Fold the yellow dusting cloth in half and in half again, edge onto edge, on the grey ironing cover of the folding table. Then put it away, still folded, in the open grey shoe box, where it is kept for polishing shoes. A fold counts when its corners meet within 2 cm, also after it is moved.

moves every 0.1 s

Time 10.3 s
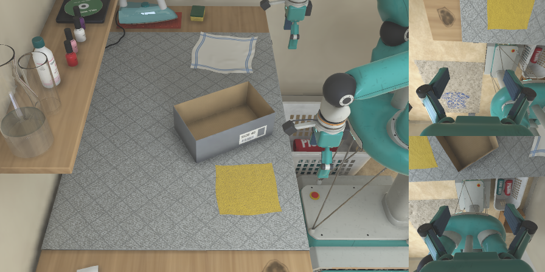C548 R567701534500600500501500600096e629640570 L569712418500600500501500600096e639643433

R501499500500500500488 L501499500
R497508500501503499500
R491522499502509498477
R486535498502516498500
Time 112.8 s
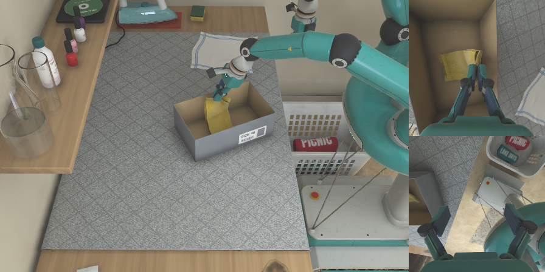C548 R585735567500600500591500542096e642638590 L510755526457590509472477593004e593678486

L500497505499513503500
L500498504500510501500
L499499502500507500500
hold
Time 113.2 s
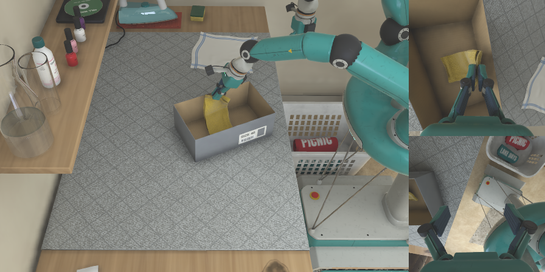C548 R585735567500600500591500542096e642638590 L510755527457589514485477596004e593677485

hold
hold
L503494496499497499500
L505490490499495498500
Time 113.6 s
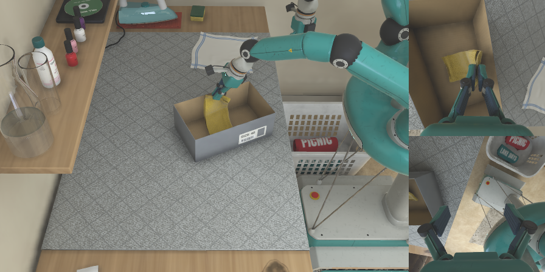C548 R585735567500600500591500542096e642638590 L510754527457589513483478596004e593677485

L508485484499493496500
L510484479498492495500
L511483478498492496500
L511483480498493497500
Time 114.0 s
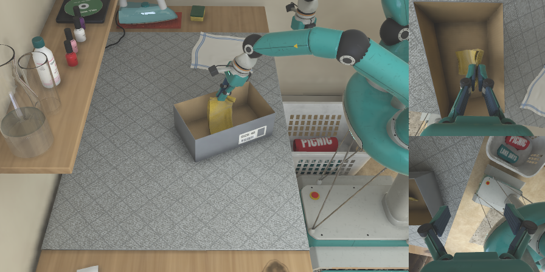C548 R585735567500600500591500542096e642638590 L514747518461592506471482594004e596671481

L509485484499494497500
L506488488499495497500
L503492493
L502495496499499499500
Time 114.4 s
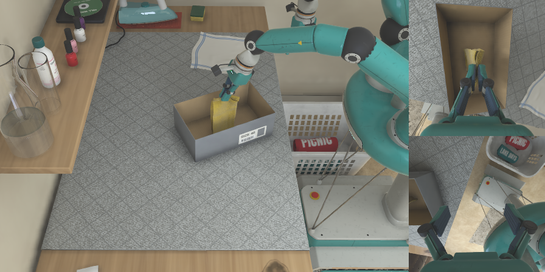C548 R585735567500600500591500542096e642638590 L516743513464593503465484592004e598668479

hold
hold
hold
hold
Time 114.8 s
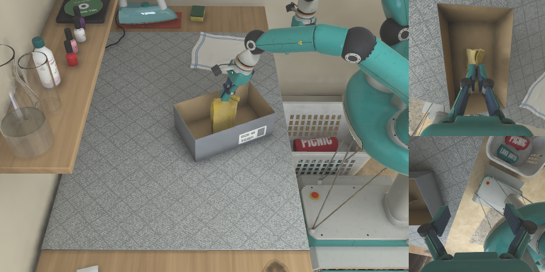C548 R585735567500600500591500542096e642638590 L516743513464593502465484592004e598668479

hold
hold
hold
hold
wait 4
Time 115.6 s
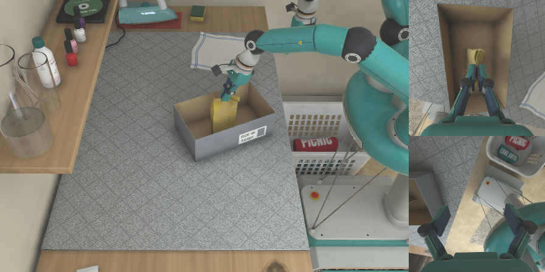C548 R585735567500600500591500542096e642638590 L516743513464593502465484592004e598668479

L500492500500497499500
L500486500501495498500
L500482501500494498500
L500484501499493497500
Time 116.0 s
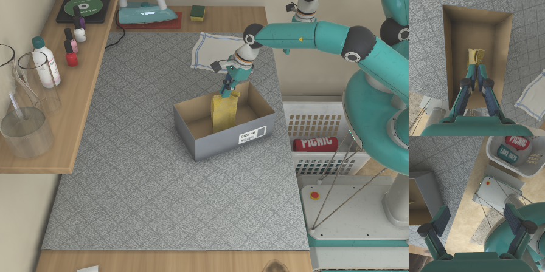C548 R585735567500600500591500542096e642638590 L516738513467594500458485589004e598668480

L500488501499494498500
L500493500
L501497500500499500500
L501498500
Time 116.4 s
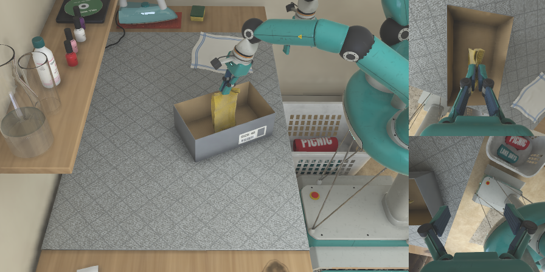C548 R585735567500600500591500542096e642638590 L516736513468595498454486588004e597669482

hold
hold
hold
hold
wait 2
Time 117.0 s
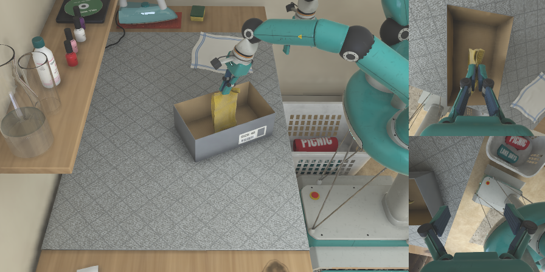C548 R585735567500600500591500542096e642638590 L516736513468595498454486588004e597669482

L505498500495501498500
L509498500489501496500
L511499501486502495500
L512500500486502495500
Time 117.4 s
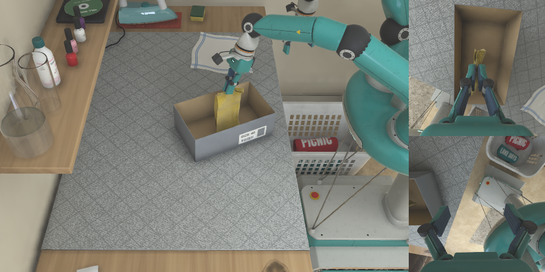C548 R585735567500600500591500542096e642638590 L519736513473595485456502590004e597671486

L511501499486502495500
L510503499487502496500
L507506499490503497500
L504508498494502498500
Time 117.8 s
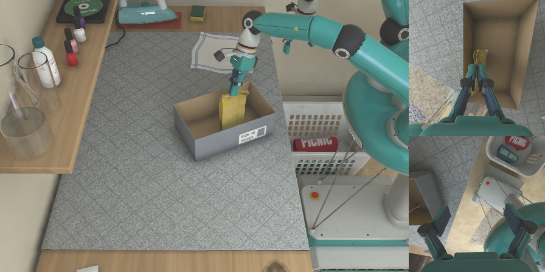C548 R585735568500600500591500542096e642638590 L523738513477592470460519589004e597674492

L501509498497501498500
L500510500
L498510505
L496510509500500501500
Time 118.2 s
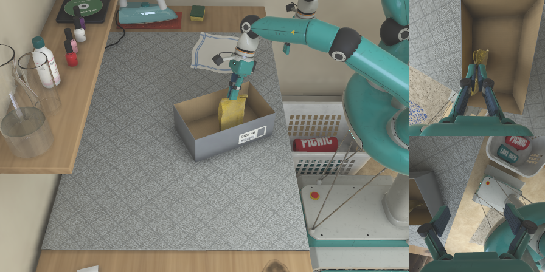C548 R585735567500600500591500542096e642638590 L522743514478592469460521589004e596678494

L495512513502500502500
L493512516505500503500
L492513518507500503500
L492515520509500504500
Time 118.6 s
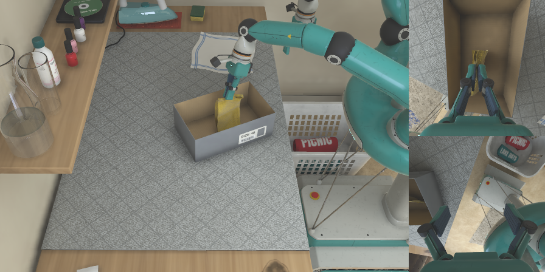C548 R585735567500600500591500542096e642638590 L519749521475594475459513591004e594683497

L491518519512500505500
L492520518513500504500
L493521515514501503500
L494521513513501502500
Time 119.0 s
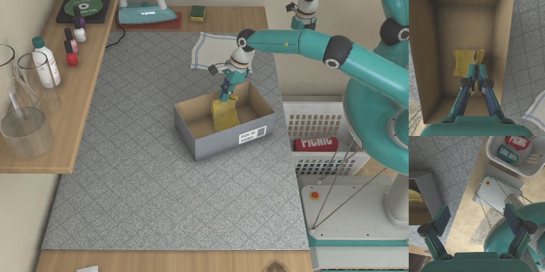C548 R585735567500600500591500542096e642638590 L516758528470595493460494591004e593685495

L496512508508500501500
hold
hold
hold
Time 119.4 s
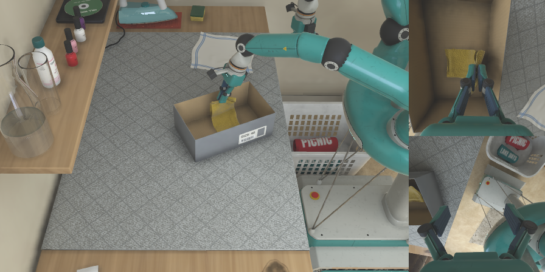C548 R585735567500600500591500542096e642638590 L515760530470595498459489591004e592687494

hold
L505488492
L509476484
L512464478
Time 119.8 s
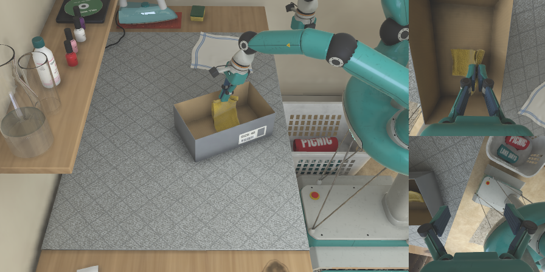C548 R585735567500600500591500542096e642638590 L516756526469595498460489591004e593681491

L513460477500500500500
L511454480
L509451484
L506447490500501500500
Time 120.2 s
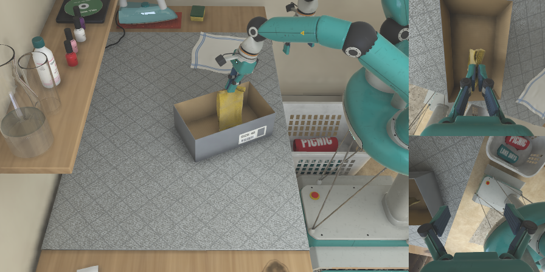C548 R585735567500600500591500542096e642638590 L521735517469595498460489591004e599666483

L504446495500503500500
L503446496499504500500
L504449492499505499500
L507455482500506499500
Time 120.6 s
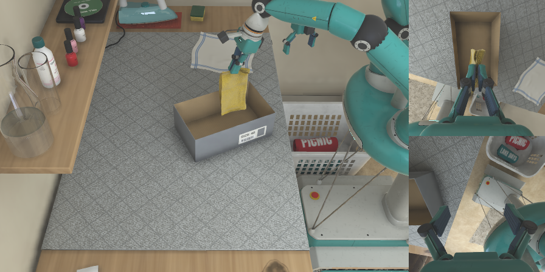C548 R585735567500600500591500542096e642638590 L522713514469595499466490594004e604661481

L510464472500507500500
L511476461499506500500
L511486453499505500500
L510494449499506499500
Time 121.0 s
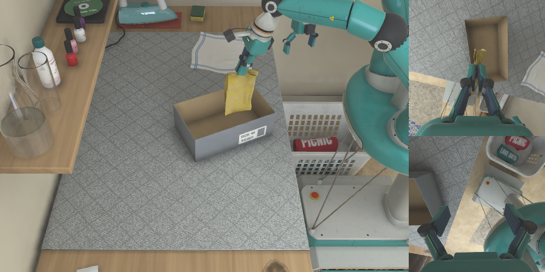C548 R585735567500600500591500542096e642638590 L526704497469595501474490596004e610652470

L509499447498507499500
L508501446498507499500
L507503446498506500500
L507506447498506500500
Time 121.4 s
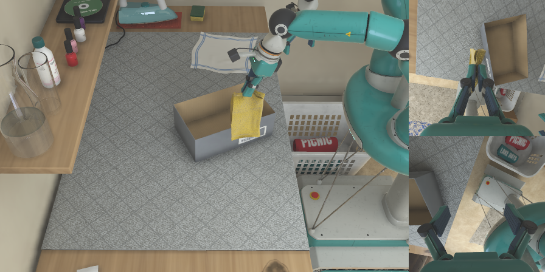C548 R585735567500600500591500542096e642638590 L529706474470595502484493598004e616648456

L506510448497506499500
L505514449496505499500
L505518450496505500500
L505520450496505500500
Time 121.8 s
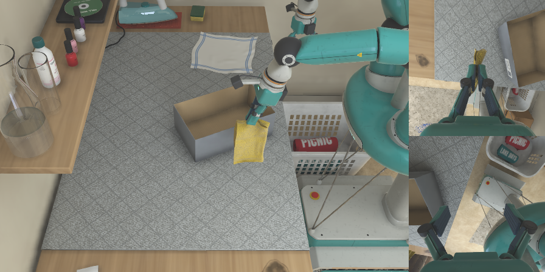C548 R585735567500600500591500542096e642638590 L531713452470596500492498600004e619648446

L505521450496504500500
L504522452495504500500
L504523454495504499500
L503524455495504499500
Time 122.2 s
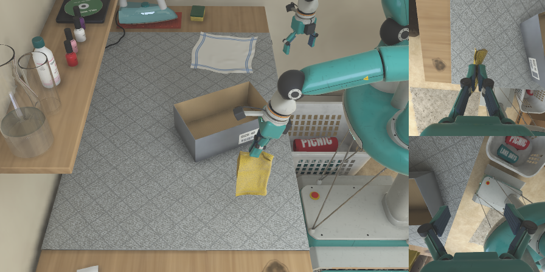C548 R585735567500600500591500542096e642638590 L532723432471596496498504600004e619651439

L503524457495503500500
L502522459495502500500
L502520462495501500500
L501519467494500500500
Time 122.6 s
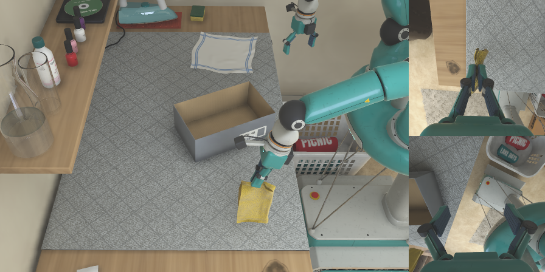C548 R585735567500600500591500542096e642638590 L532733415471595490501510599004e617656432

L500518473494500501500
L500516485494500501500
L501516497495500500500
L501513507
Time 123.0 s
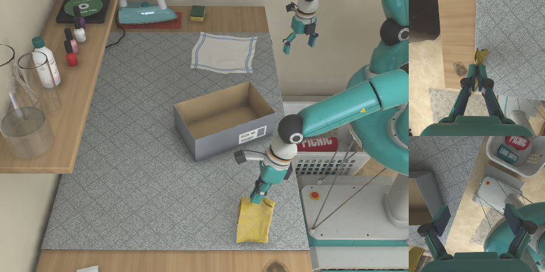C548 R585735567500600500591500542096e642638590 L532741410471594483501518598004e615658430

L500511514498500500500
L500510521497500500500
L500511526
L501514529498500500500
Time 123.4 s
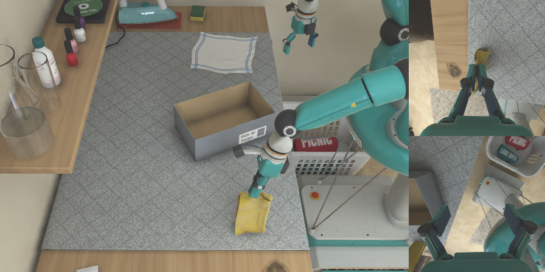C548 R585735567500600500591500542096e642638590 L532745418470594481501521598004e614658433

L500518531498500500500
L500521533498500499500
L500523534498499498500
L500526533498499498500
